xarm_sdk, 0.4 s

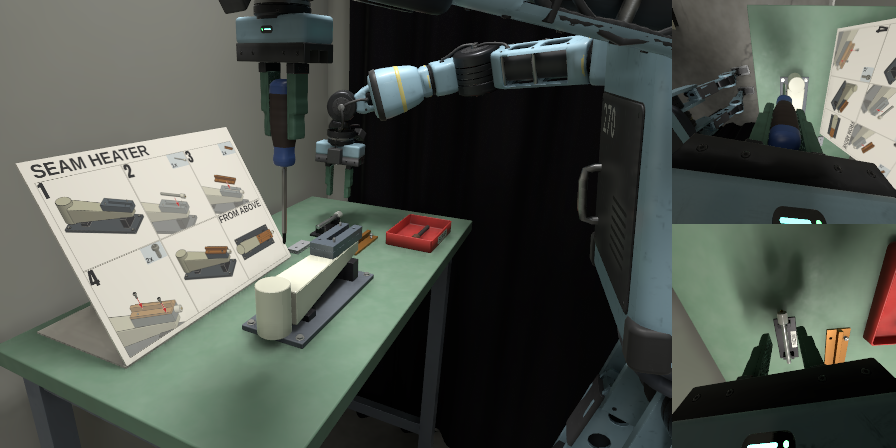R 597 -352 941, 4 0 -100, -100 1 -4, 36. L 464 185 1168, 1 0 -100, 95 -33 1, 29. Base. Camera 206 681 1239, 34 -88 -33, -93 -36 1
right.set_servo_cartesian([597.4, -352.2, 940.6, -177.7, -0.1, -90.5])
right.set_gripper_position(275)
left.set_servo_cartesian([463.8, 185.0, 1167.7, 179.3, -0.4, 71.0])
left.set_gripper_position(226)
base.move(0.0, 0.0, 0.0)

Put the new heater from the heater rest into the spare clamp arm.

right.set_servo_cartesian([598.2, -364.5, 900.4, -177.8, -0.1, -96.3])
left.set_servo_cartesian([463.7, 185.1, 1167.9, 179.4, -0.4, 71.0])
left.set_gripper_position(2)
base.move(0.2, 0.0, 0.0)
